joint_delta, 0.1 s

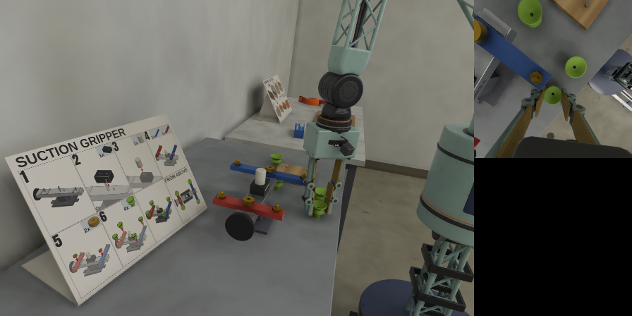R joints 58 45 129 2 6 90, 342 -494 40, 0 0 -100, -49 87 0, 45. Torso joints 240. Base. Camera 1178 -485 500, -88 -28 -38, -33 94 6

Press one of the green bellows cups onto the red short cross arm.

R500500500500500500498 B500500500
